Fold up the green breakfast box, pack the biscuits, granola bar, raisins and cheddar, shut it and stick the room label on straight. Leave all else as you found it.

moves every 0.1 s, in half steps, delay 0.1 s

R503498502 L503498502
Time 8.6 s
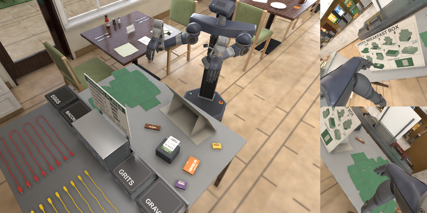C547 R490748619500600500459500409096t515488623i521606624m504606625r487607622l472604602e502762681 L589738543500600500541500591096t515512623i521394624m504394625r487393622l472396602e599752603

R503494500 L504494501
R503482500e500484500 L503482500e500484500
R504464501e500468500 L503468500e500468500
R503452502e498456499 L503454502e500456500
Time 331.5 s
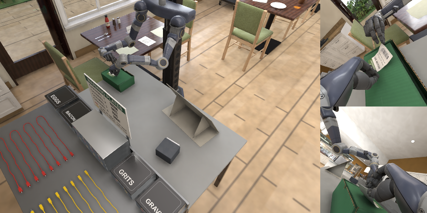C547 R401778635548544424524410463018t515530625i524563625m506563625r490540566l478539559e428781727 L411784602500600500584500446000t518451622i527449626m507455623r490458558l478459553e505751596

Lt500487493i493509496m498505497l501500500
Lt500486493r500500501l501500501
Lt501480489i493512494m499508495
Lt504475485i494517492m499511493r500499500l500500499
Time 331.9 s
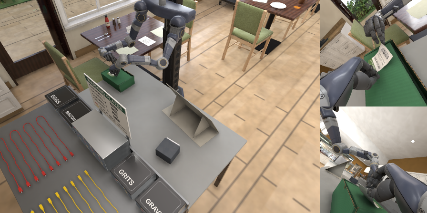C547 R401778635548544424524410463018t515530625i524563625m506563625r490540566l478539559e428781727 L411784602500600500584500446000t516450621i525449626m505455622r490458558l479459553e505751596

R502504501504502495500 L502506501t504475485r500499498
R500512503506506489500 L504518501t504480488m500507496
R501516496507508488500 L504524501t504482489m500504498
R503516487508508486500 L502522501t504483490i496514493
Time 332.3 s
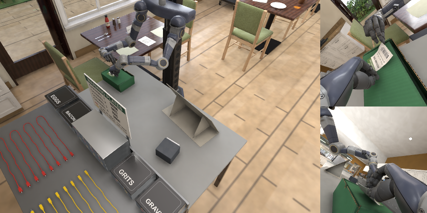C547 R401780635548543424518410460018t515530625i524563625m506563625r490540566l478539559e429782728 L411787602500600500584500446000t515445619i523451625m505460619r490457556l478459551e505752596

R507514482509508489500 L502516501t504482489i496515493e500500500
R506510479506506492500 L503514500t505481488i496514493
R504504485504504495500 L503514500i496514493m500504498
hold
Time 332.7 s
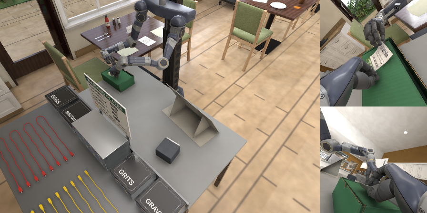C547 R402783631548544424509411455018t515530625i524563625m506563625r490540566l478539559e431783727 L410788602499600500584501446000t514445619i523453624m505461619r490457556l478459551e505753596

Lm500504497
Lt505480487
R501498498 Ll500499500
Lt505480488
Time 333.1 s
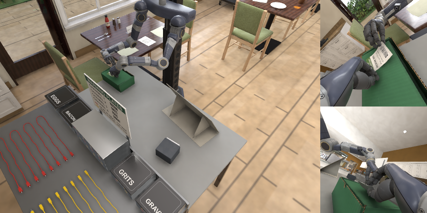C547 R402783630547544424508412454018t515530625i524563625m506563625r490540566l478539559e432783727 L410788602499600500584501446000t514445619i523453624m505460619r490457556l478458551e505753597

hold
R500498497
hold
hold
